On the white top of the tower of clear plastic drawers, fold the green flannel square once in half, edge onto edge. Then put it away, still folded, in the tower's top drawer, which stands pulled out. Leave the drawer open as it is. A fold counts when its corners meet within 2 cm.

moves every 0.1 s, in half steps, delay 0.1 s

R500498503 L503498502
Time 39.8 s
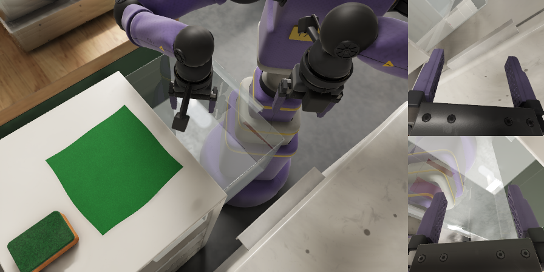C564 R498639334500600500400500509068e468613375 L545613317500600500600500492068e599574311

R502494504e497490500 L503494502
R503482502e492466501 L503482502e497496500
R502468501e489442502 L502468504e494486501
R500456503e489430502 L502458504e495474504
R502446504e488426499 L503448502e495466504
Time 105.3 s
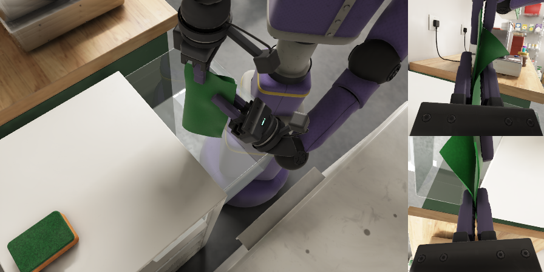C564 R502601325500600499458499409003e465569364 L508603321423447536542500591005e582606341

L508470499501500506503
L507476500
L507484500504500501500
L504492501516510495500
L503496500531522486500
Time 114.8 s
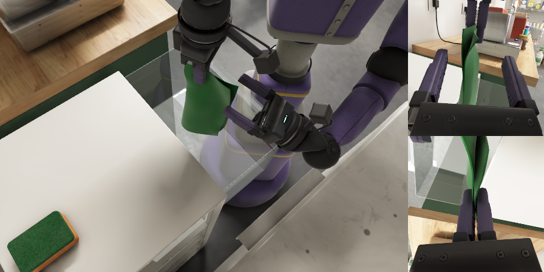C564 R502602325500600500458500409003e465570364 L518604318414468539542500591061e596610341

R513504503500518500500 L573514473485500471508
R517512501500536500500 L581506469486500469500
R522522497500552500500 L585496467484500468500
R526536495500570500500 L585486467484502468500
R530548493500584500500 L583480470486502469500
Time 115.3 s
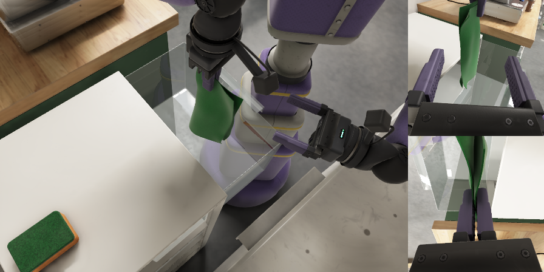C564 R507608324500600500425500434003e467574360 L540605309409502542542500591068e616604335

R530562490500592500500e519536482 L575476474486500472500
R531570489500594500500e522540484 L563476480488500476500
R530576487499594502500 L545480487492502481500
R528580483497594500500 L530484490493502487500
R522582481498592499500 L514490495
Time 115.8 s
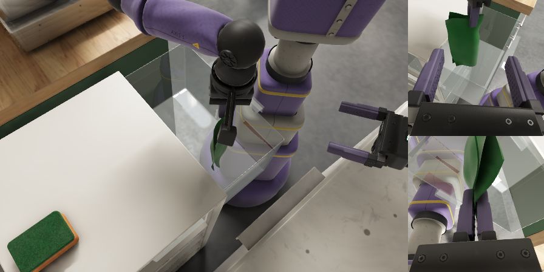C564 R515628320500600500402500517003e474587357 L555600303412525540542500591068e627595331

R518582483498586499500 L504496501498500499500
R514576485499574502500
R509568484499562502500
R506554489497542500500
R502538494497524500500 L500498503
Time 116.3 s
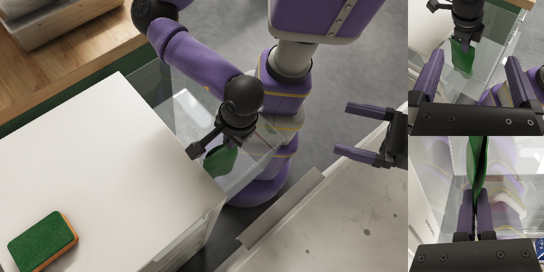C564 R518648315500600500431499573003e482598358 L555599303412526540542500591068e627595331

R500518497498512499500
hold
hold
hold
hold
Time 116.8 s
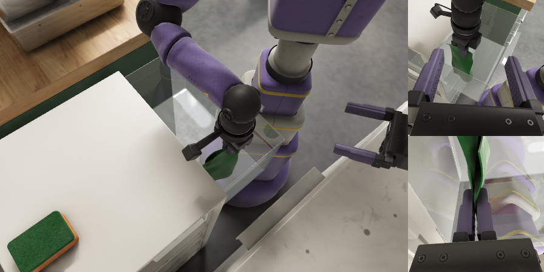C564 R518651314500600500435500576003e483599358 L555599303412526540542500591068e627595331

hold
hold
R500498500
hold
hold
